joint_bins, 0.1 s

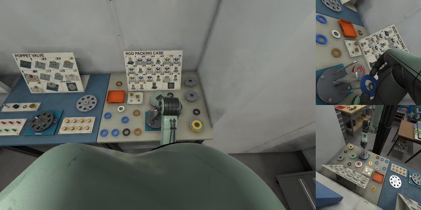R joints -31 -1 134 11 -94 -36, 431 253 201, 24 -10 -97, 41 91 1, 28, tips 22 24 130, 22 88 131, 8 54 75, -14 51 67. Torso joints 764. Base. Head 34 58. Camera 87 39 880, 44 30 -85, 56 -83 0

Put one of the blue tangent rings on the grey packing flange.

119 128 124 119 134 133 28 128 128 128 128 128 128 128 128 128 128 128 128 128 128 128 128 128 128
